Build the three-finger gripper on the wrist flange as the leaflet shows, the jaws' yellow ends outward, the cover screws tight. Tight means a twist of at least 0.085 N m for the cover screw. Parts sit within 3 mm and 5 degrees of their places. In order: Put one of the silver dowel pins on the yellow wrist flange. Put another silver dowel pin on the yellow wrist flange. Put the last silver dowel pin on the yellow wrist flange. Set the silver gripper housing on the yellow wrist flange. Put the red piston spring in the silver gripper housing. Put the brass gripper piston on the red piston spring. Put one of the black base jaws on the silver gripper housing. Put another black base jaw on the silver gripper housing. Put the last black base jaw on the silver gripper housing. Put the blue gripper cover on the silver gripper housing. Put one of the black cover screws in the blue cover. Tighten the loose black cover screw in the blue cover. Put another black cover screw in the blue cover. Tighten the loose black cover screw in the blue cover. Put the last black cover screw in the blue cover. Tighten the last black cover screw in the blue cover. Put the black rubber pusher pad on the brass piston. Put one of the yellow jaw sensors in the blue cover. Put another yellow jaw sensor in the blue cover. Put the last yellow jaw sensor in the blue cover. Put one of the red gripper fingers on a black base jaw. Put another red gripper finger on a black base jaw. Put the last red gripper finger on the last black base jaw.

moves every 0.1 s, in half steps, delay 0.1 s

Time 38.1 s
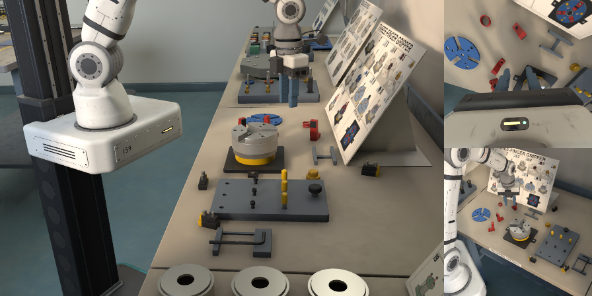C523 R539588538500600500539500408034e468469541

R553532586
R549546581
R542558571
R530562549
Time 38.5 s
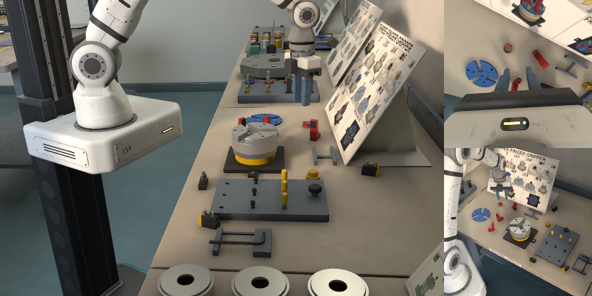C523 R550595556500600500539500408034e479476550

R519558527
R508542512
R502528504
hold
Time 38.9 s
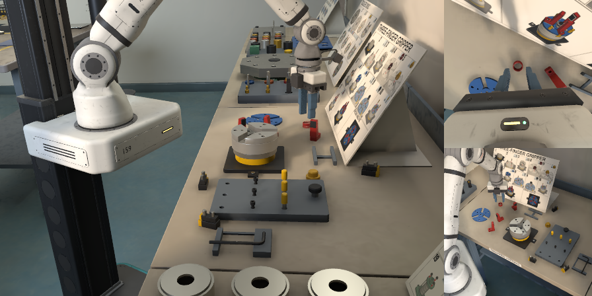C523 R555606563500600500539500408034e487484554

R498504500
R500500500
hold
hold
hold
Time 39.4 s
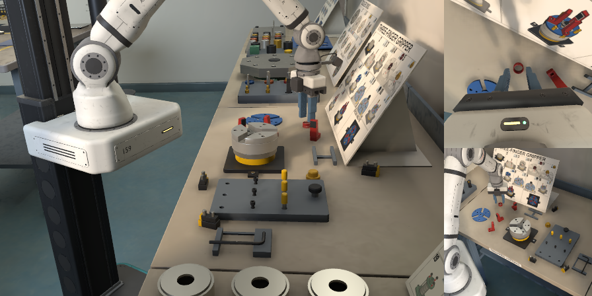C523 R555608564500600500539500408034e488485554

hold
R502508500
R502516500
R502518498
R500512498
hold
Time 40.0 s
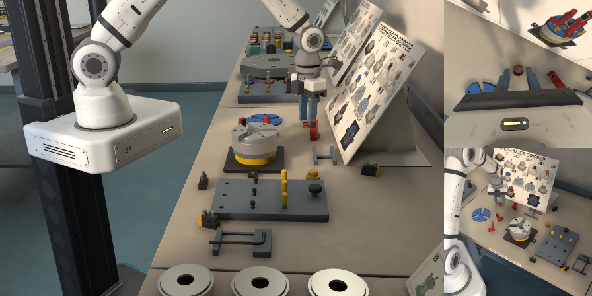C523 R555611563500600500539500408034e489486554

hold
R500500502500500498486
hold
hold
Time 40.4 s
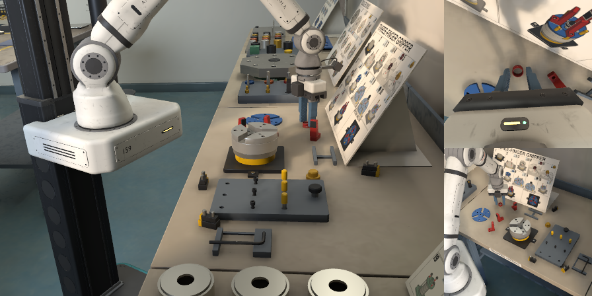C523 R555612563500600500539500408034e489486554

hold
hold
R500500500500500500496
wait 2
R498482498
R496460494
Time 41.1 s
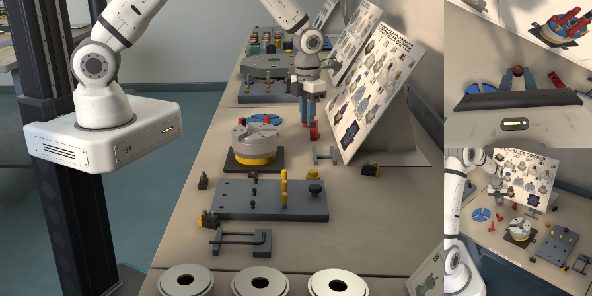C523 R555612564501600500539500408024e489486554

R485432482
R475416469
R460418449
R448430434
